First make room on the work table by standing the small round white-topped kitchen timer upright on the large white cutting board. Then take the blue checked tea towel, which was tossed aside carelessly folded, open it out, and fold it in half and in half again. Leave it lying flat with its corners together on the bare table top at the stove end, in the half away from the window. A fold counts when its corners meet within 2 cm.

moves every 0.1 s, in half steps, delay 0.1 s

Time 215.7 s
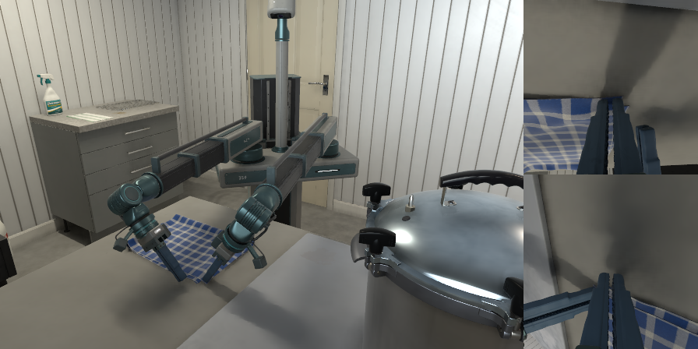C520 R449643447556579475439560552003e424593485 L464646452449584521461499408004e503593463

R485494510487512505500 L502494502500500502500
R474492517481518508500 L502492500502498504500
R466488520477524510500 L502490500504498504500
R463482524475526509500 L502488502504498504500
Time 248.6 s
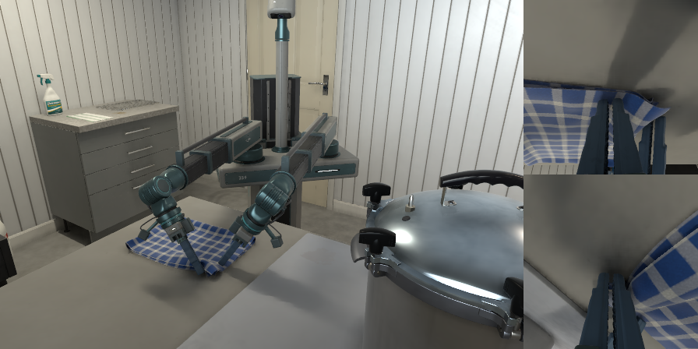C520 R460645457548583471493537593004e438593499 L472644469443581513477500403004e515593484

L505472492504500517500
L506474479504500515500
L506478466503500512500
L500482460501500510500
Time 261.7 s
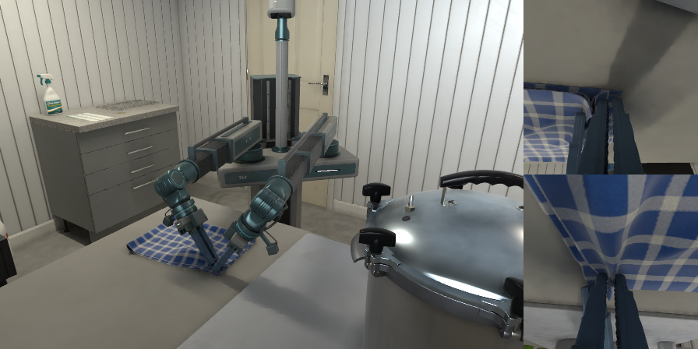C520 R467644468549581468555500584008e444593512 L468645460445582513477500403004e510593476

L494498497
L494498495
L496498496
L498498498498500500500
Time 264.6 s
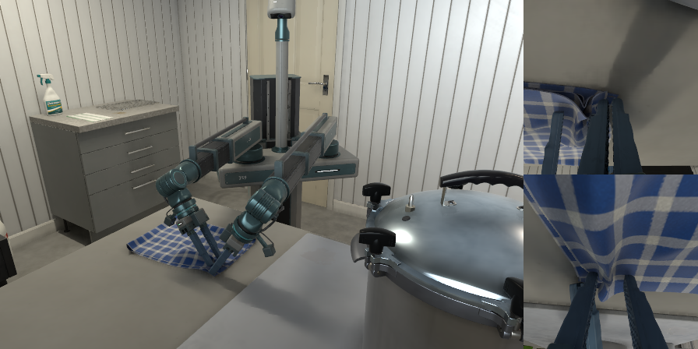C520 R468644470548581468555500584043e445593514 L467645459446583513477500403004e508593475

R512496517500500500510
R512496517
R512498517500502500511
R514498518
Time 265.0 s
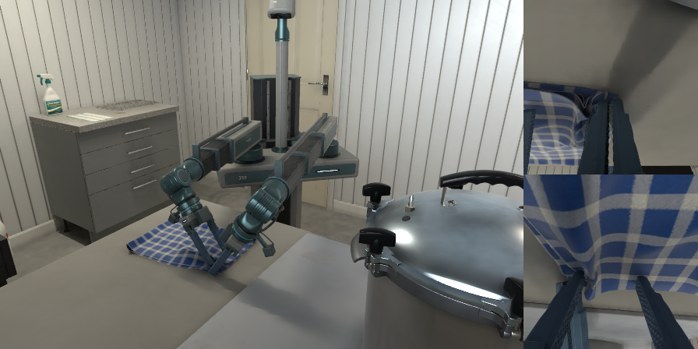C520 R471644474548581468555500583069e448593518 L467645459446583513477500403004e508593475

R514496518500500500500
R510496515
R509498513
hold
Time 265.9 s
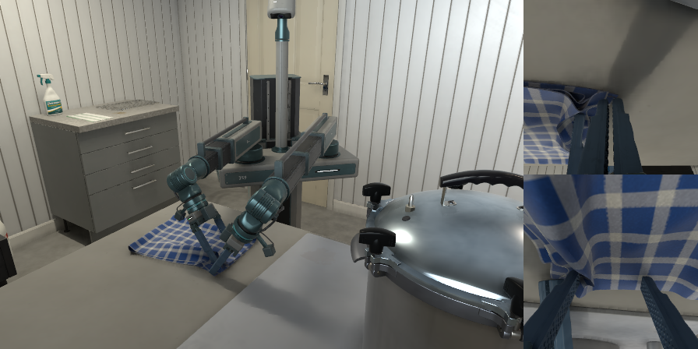C520 R473644476548581467555501583069e450593521 L467645459446583513477501403004e509593475

R496486496497498494500
R494480495493500489500
R494470497492500485500
R498464502488500481482
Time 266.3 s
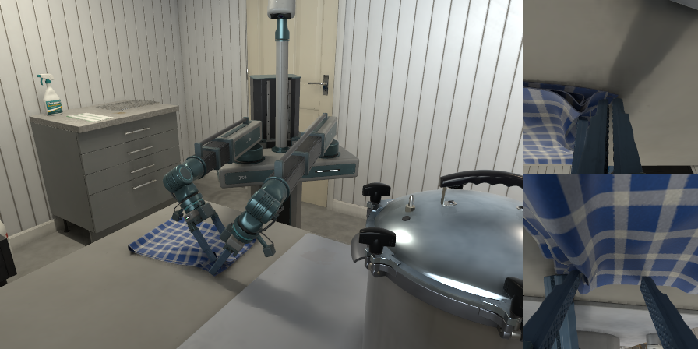C520 R472641475554577465555500584069e445593521 L467645459446583513477501403004e509593475

R502466504490500483500
R507474509491500489461
R511484511495500493500
R515492514498500498460
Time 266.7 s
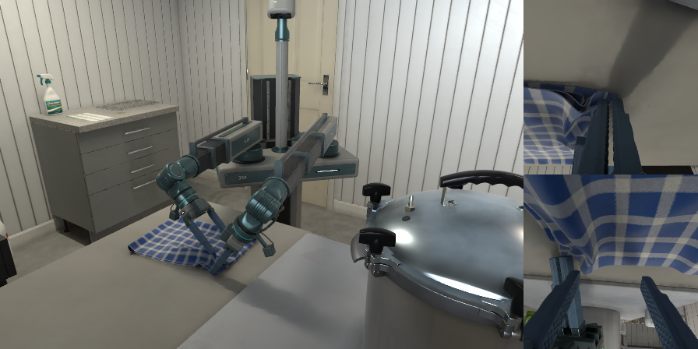C520 R472636476562568460555500584065e443593526 L467645459446583513477501403004e509593475

R517496514500500500460
R516498516500500500463
R513500513502500502500
R513504509504500504500
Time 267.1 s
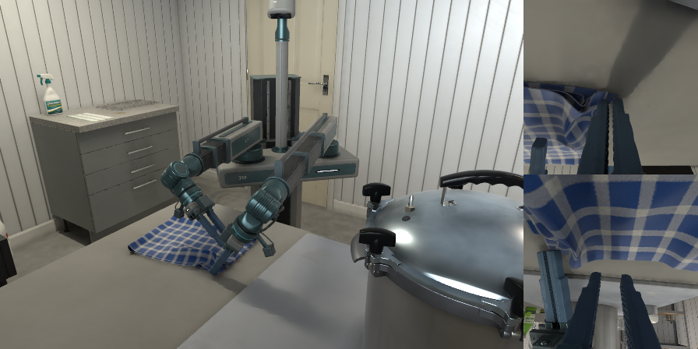C520 R476636480562568460555500584002e446593528 L467645459446583513477501403004e509593475

R510514505505500509500
R506520503509500513500
R502522502508500515500
R502520502508500515500
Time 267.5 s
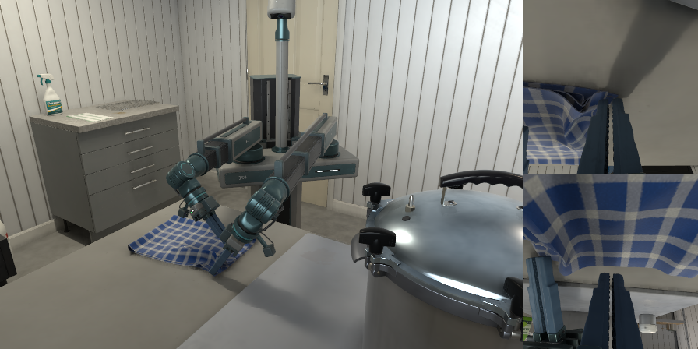C520 R477640480556575464555500584002e450593527 L467645459446583513477501403004e509593475

R502518500509500513500
R500516500509500513500
R502512502507500511500
R502508502505500509500
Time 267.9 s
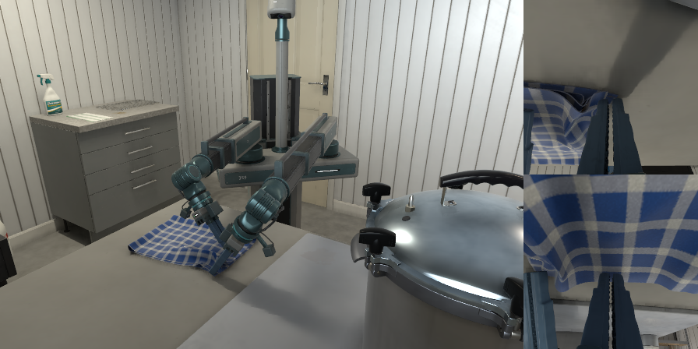C520 R477644480549581468555500584002e454593524 L467645459446583513477501403004e509593475

hold
hold
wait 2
L500498500498500500500
L498498498
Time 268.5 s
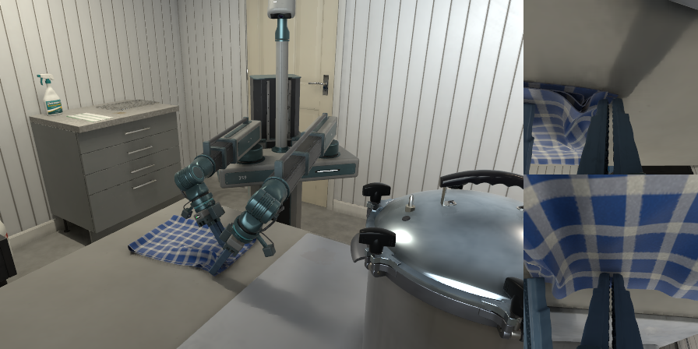C520 R477645480547583469555500584002e454593524 L467645459446583513477500403004e508593475

L496496496
L497496494
L495498491
L495498493
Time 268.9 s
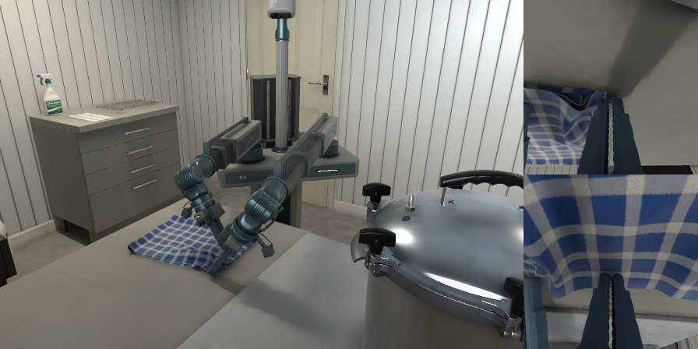C520 R477645480547583469555500584002e454593523 L466645457446583513477500403004e507593473

L496498496
hold
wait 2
L502498498498498500505
L500498498498498500507
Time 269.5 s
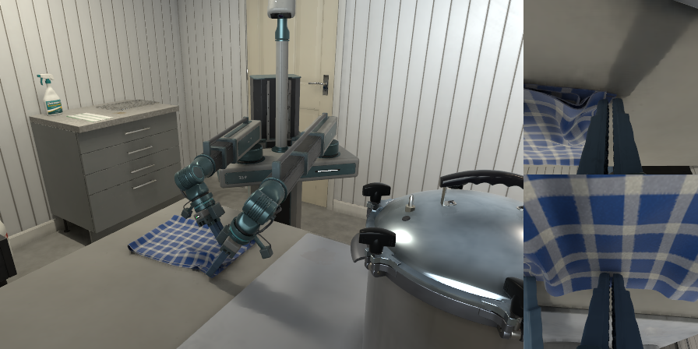C520 R477645480547583469555500584002e454593523 L465645457446583513477500403004e507593473

L500496498
L500496498500500500504
L500496498502498500500
L500496498504494500500
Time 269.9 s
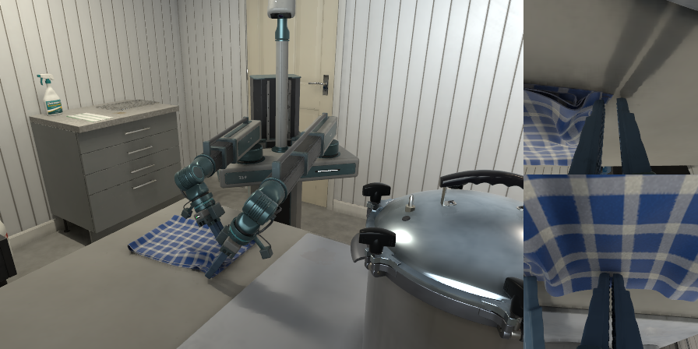C520 R477645480547583469555500584002e454593523 L465645456446583512478500402013e507593472

L500496498508486499500
L498496498514478498500
L494496499517472496500
L492496499519470496500
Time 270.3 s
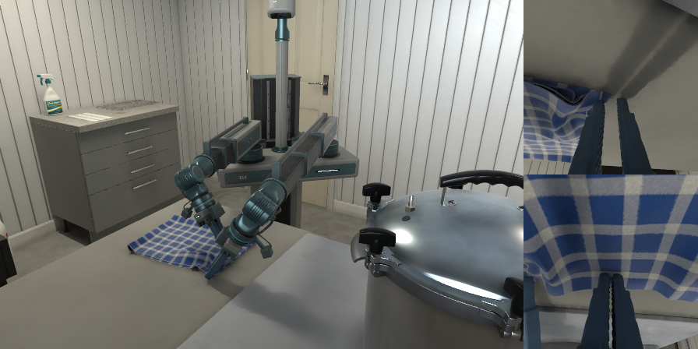C520 R477645480547583469555500584002e454593524 L464645455445583512491509401013e506593471

L492496499521470496500
L492496499521470496500
L492494501518472498500
L494494499516474498500
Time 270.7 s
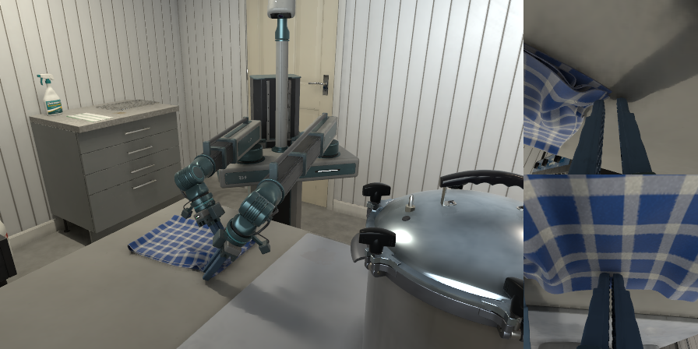C520 R477645480547583469555500584002e454593524 L462645454445583512514524404013e505593471

L498496500514480498500
L500496500510486499500
hold
L500496502
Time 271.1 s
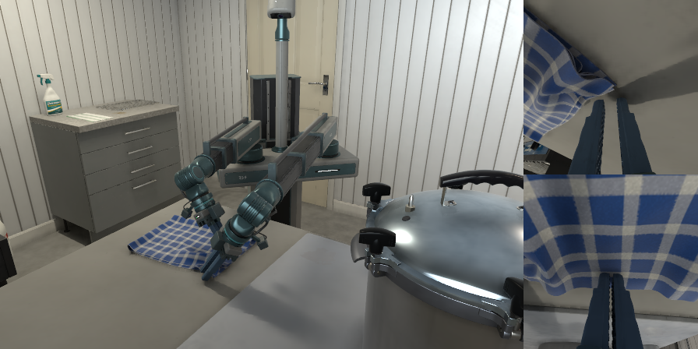C520 R477645480547583469555500584002e454593524 L461645454445582512528532409013e504593470

hold
hold
R500492498494494499500 L502496502
R498486496488486499500 L504496504
R497480494480480498500 L505496507
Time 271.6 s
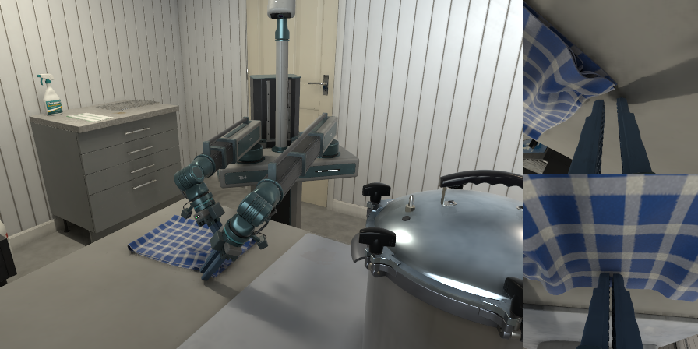C520 R477644479549581468550503586002e453593524 L461645454445582512527532409013e504593471

R497476492476478497500 L505496507
R497476490474474499500 L504496504502500500500
R495478489474474501500 L504496504
R495482489473474505500
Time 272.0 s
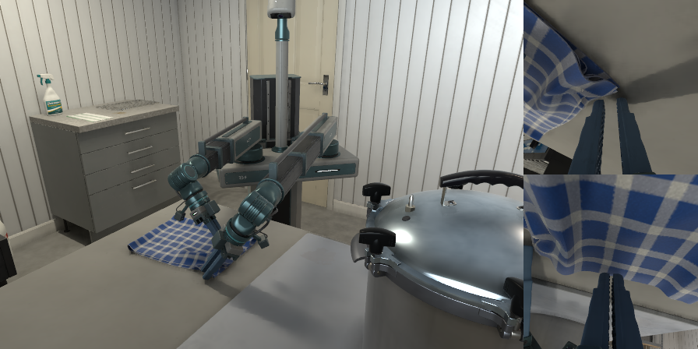C520 R476640477556574464533520592002e448593524 L462645455445582513527533410013e505593471

R497488492475474507500
R497490490477474510500
R497490490475474509500
R497488492475474509500
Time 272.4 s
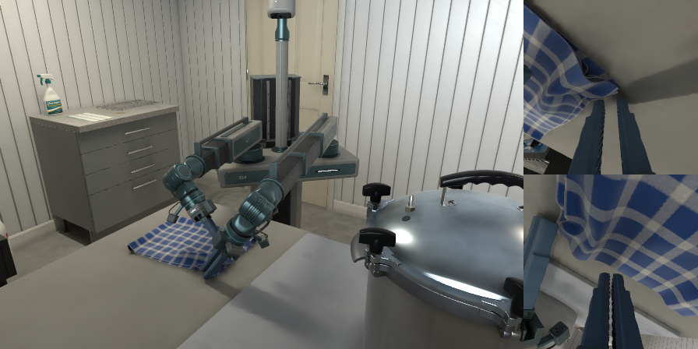C520 R475638474558572462515537592002e446593522 L462645455445582513527533410013e505593471

R497488492475474509500
R497488490475474509500
R497490490475474509500
R495492489477474512500
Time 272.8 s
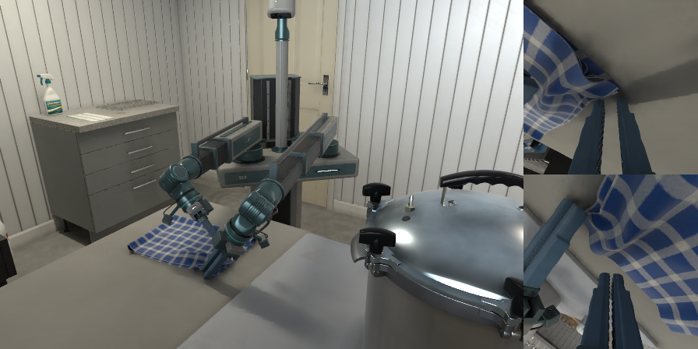C520 R474636472561569461490556582002e444593520 L462645455445582513528533410013e505593471

R493494489476474514500
R493496487476476514500
R494498485478476514500
R492498485478474516500
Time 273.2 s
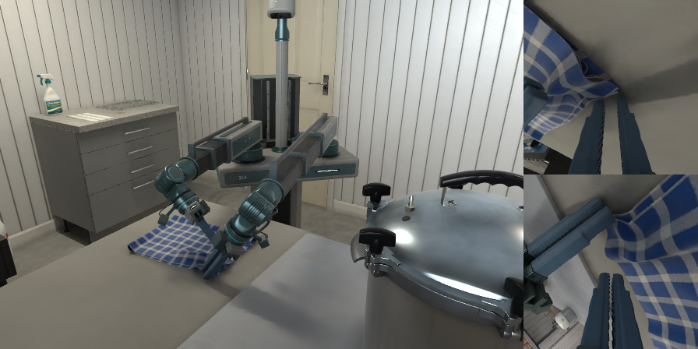C520 R472636468561568461469567568002e442593517 L462645455445582513528533410013e505593471

R492498485478474516500
R494498485478476516500
R493500487480478514500
R495504491489484513500
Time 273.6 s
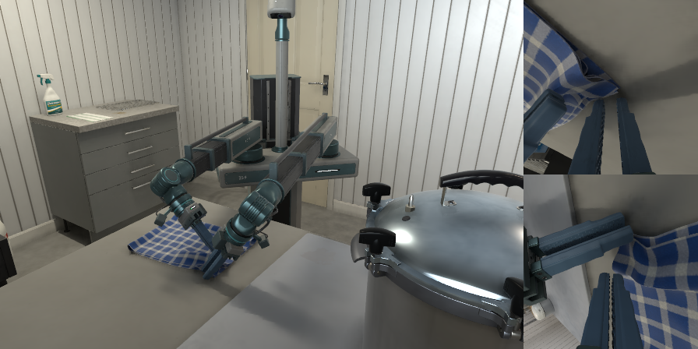C520 R470637465561569461449571548002e441593513 L462645455445582513528533410013e505593471

R498508496497492510500
R502508500501498508500
R500510502503500508500
R500512502505500509500
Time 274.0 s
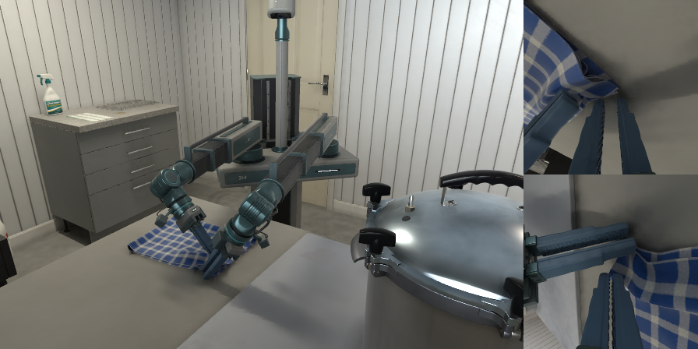C520 R470639464557574463443568546002e442593511 L462645455445582513528533410013e505593471

R500510500505500509500
R502508500503500506500
R502504502504500504500
hold
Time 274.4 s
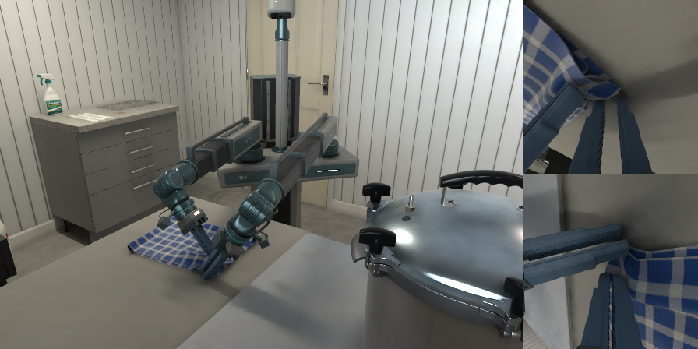C520 R470642464553577466439563548002e444593509 L462645455445582513527533410013e505593471

hold
R502498500
hold
hold
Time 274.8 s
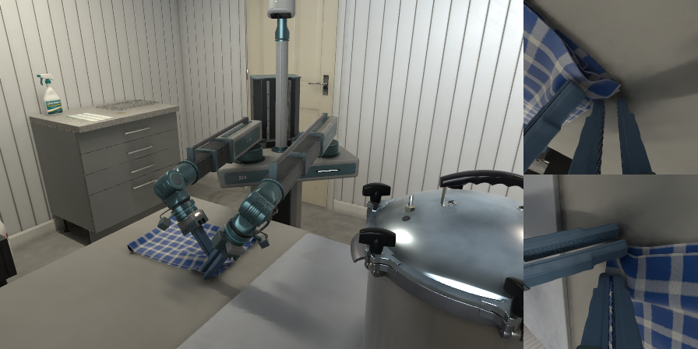C520 R469642464553578466439562549002e444593509 L462645455445582513528533410013e505593471

L500494498498502502500
L501492494498504504500
R502494502498502500500 L501490490495508506500
R502492502496502498500 L503490488491514507497
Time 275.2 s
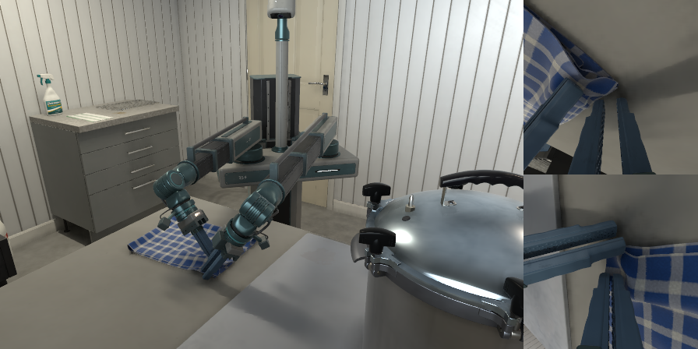C520 R470642464553577465440563549002e444593510 L462644453443581513522531407013e506593469

R502488500496500496500 L505488489485522508500
R504488498496500496500 L505488489481526510500
R506488499494500495500 L507490489479528510500
R506488499496500496500 L507490491479530510496
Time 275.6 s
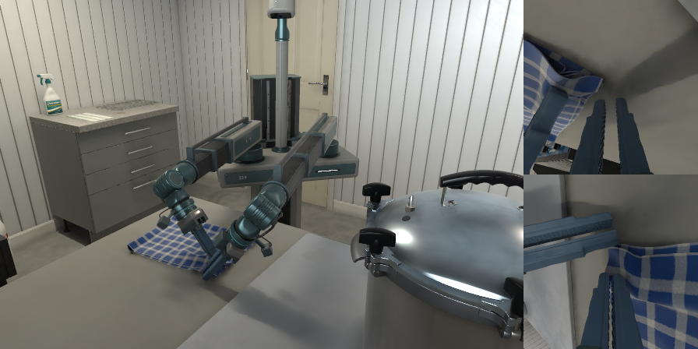C520 R470640463555575463442566547002e443593511 L463643451440579514504520402010e508593466

R506494499 L509490495479530510500
R506500497502500502500 L510492497479528508500
R506504497502500504500 L510494499481524506500
R506506499503500506500 L508494499483518504500
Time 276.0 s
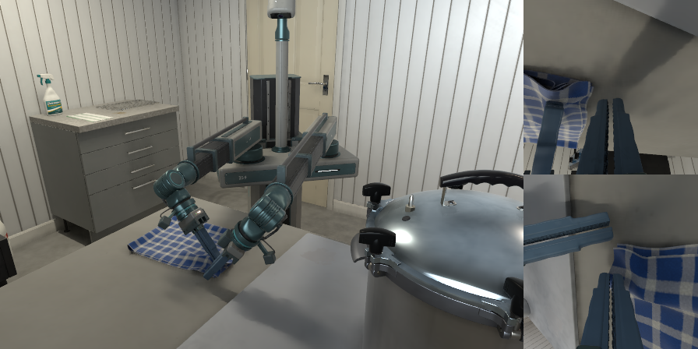C520 R471640462555575464441565548002e445593509 L465642449438577515481504402005e510593464

R504508502503500506500 L504494500490510503500
R502508502505500507500
R502508502505500507500
R502508502503500508500
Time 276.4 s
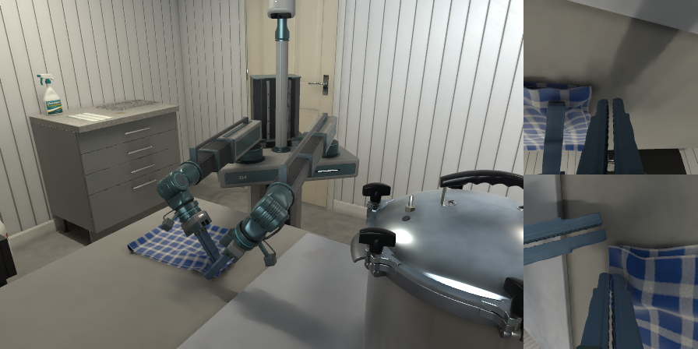C520 R472643462551579467438561550002e447593508 L465642449438577514477500403005e511593465

R502506502503500506500
R500504502504500504500
hold
hold
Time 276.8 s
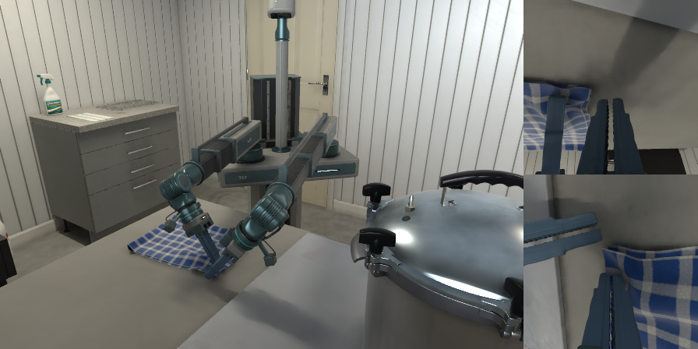C520 R472644463548582468436557551001e448593507 L465641449438577514477500403005e511593465

hold
R502496500498500500500
R500492500496500496500
R500486502495500493500
R498480504493500489500 L502496502
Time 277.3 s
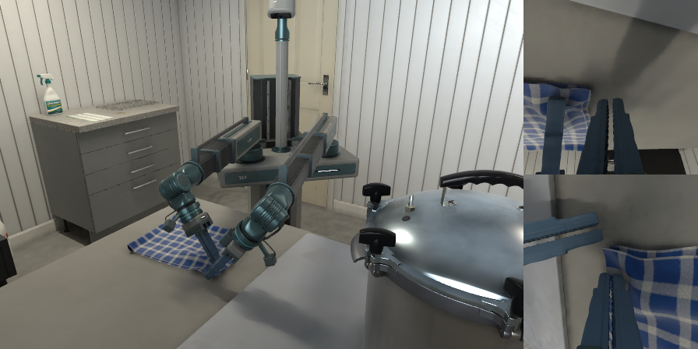C520 R471643463551579466438561549002e447593508 L465642449438577514477500403005e511593465

R495472508492500485500
R493468509488500483500
R495470510490500485500
R497476508491500489500
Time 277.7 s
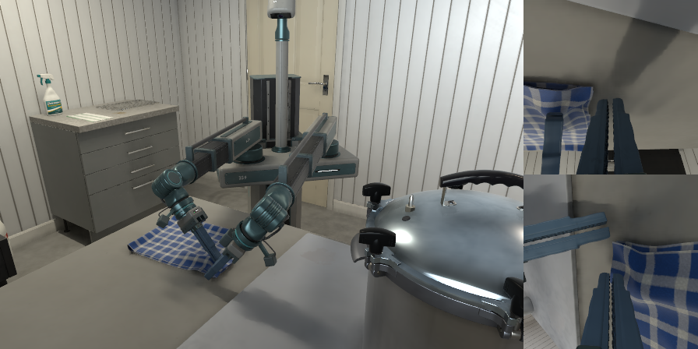C520 R470638464559571462445570545002e442593512 L465642449438577514477500403005e511593465

R498484504
R500492502498500498500
hold
R502496502
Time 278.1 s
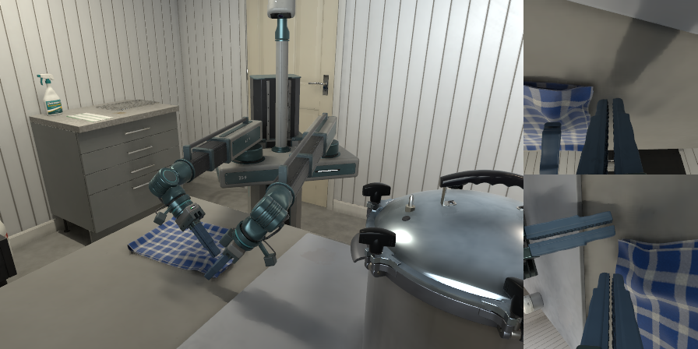C520 R470636464561569460447572544002e440593513 L465642449438577514477500403005e511593465

hold
R497496506 L497494508500500502500
R491496511 L490492515
R484494516 L485492523502500504500
R480494520 L481490528502500504500
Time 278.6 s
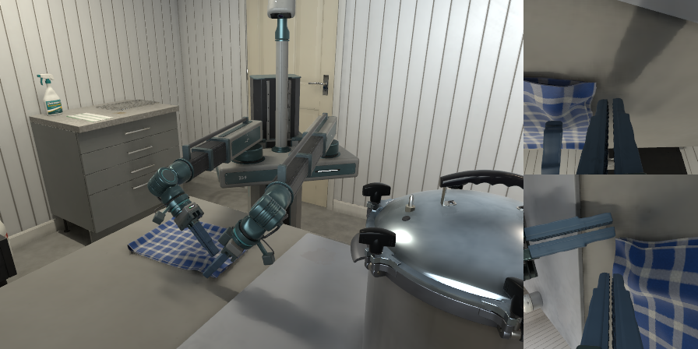C520 R467636466561569460447573544002e439593515 L463641452437576515477500403005e510593467

R478496520500500500500 L481490530
R480496518 L479492530500500502500
R480498514 L479496530
R483500510502500502500 L481500530500502498500
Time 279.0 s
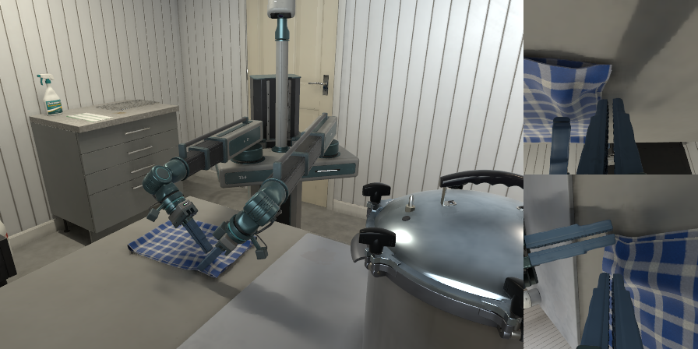C520 R463636470561569460447573544002e435593518 L458640458436575515477500403005e506593473

R487502507 L485504525498500496500
R492504503502500502500 L490508517499500494500
R496504502502500504500 L493510511497500490500
R500504500502500504500 L498512504497500488500
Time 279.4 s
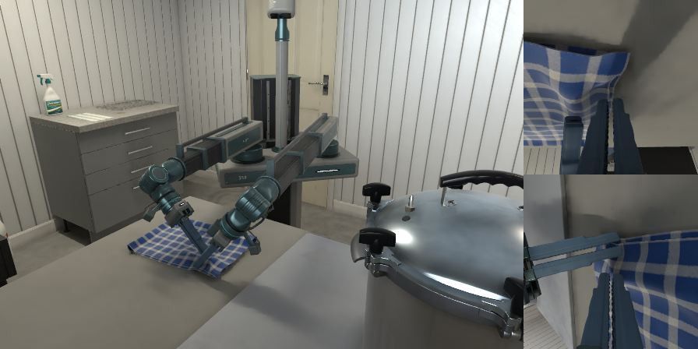C520 R460638470559571461445571545002e433593518 L455643462440579514477500403005e502593477

R502504500504500504500 L502510502497500490500
R502508502505500507500 L502508502497500492500
R502512504505500509500 L500502502499500494500
R503514506507500511500 L500498502
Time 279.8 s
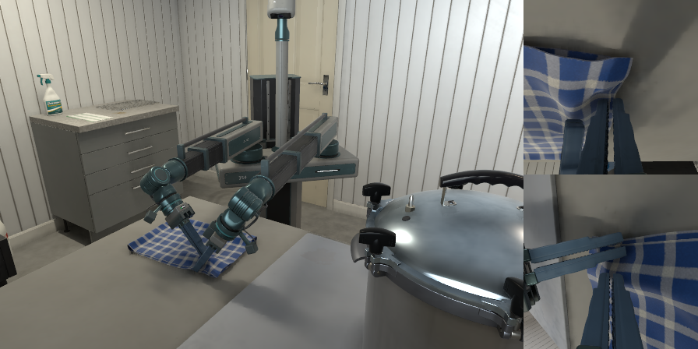C520 R460640470555575464441565548002e435593516 L455645462445583513477500403005e499593478

R505514509507500511500
R507512511505500509500
R510506517503500506500
R514502524502500504500
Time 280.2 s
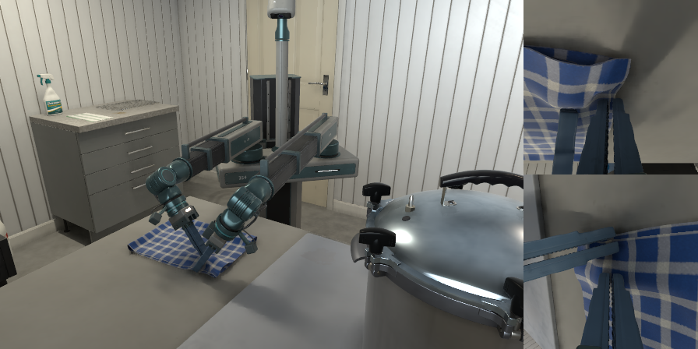C520 R462643472551580467438560550002e439593517 L455645462446583513477500403004e499593477

R517500528
R517498530
R517498532
R518496534
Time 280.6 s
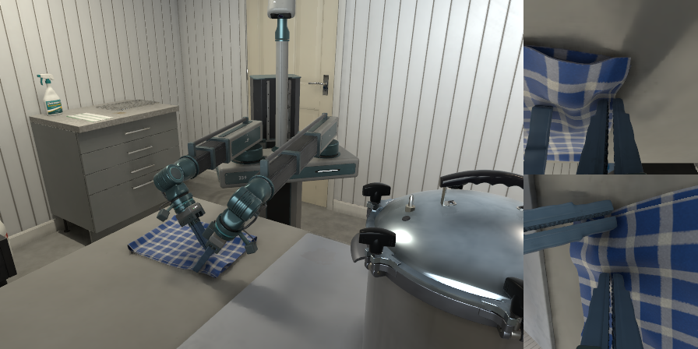C520 R465643479550580467437559550002e443593523 L455645462446583513477500403005e499593477

R518496534
R519498532
R519498532
R519498532
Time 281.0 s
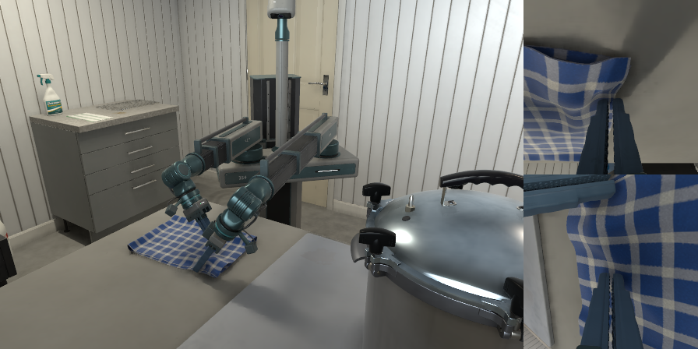C520 R470643487550580467437560550002e447593530 L455645462446583513477500403004e499593477

R518496534
R517496532
R513498526
R512498519
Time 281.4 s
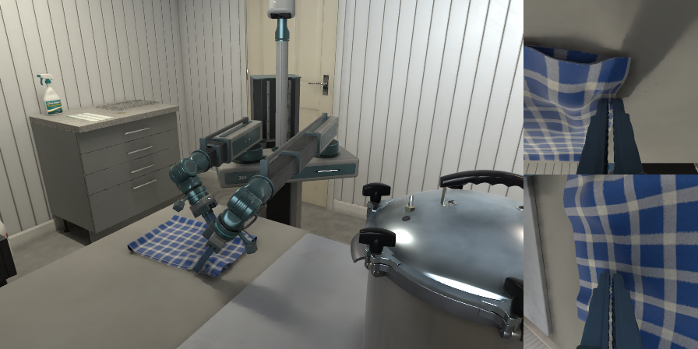C520 R472643492550580467437560550002e450593537 L455645462446583513477500403004e499593477

hold
hold
hold
hold
R500494502498500498500 L500494502500500502500
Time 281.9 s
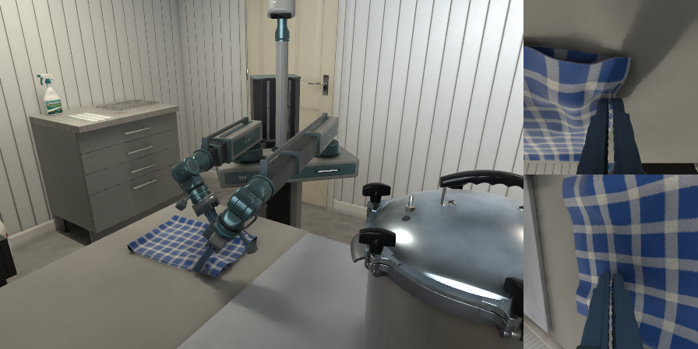C520 R473643493550580467437560550002e451593538 L455645462445583513477500403004e499593477

R500490504496500496500 L500490500500500504500
R498482504495500491500 L502484498501500510500
R492476501493500487506 L504478496502500514504
R480468500490500483500 L509474493504500517500
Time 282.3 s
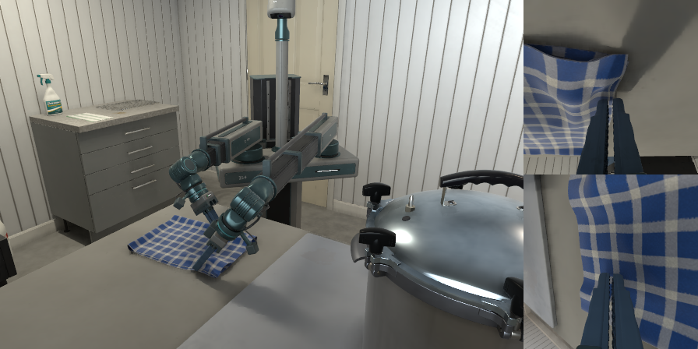C520 R472641493555576464441565548002e447593539 L456643461440579514477500403005e502593476

R468462499488502479519 L511470489504500519518
R458468499496508479500 L513474489502500516500
R448476498506514481532 L515482492501500510533
R442484498516520482500 L517488492501500506500
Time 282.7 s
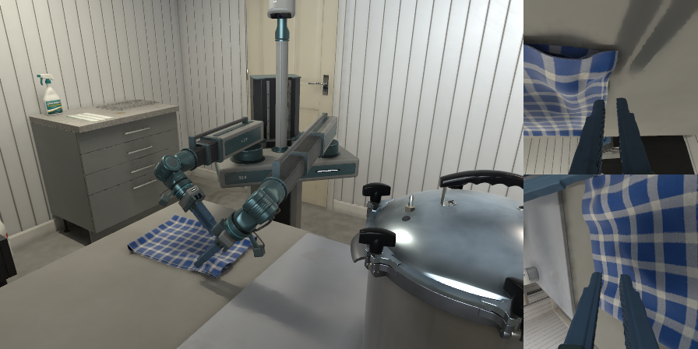C520 R461634493564565459457574552037e435593541 L459638458432572516477499403034e508593473

R440490497522522482518 L515492492502500504525
R438494499522524482500 L515494492
R438494499524524483516 L515494492500500502516
R438492499524524483500 L517492492
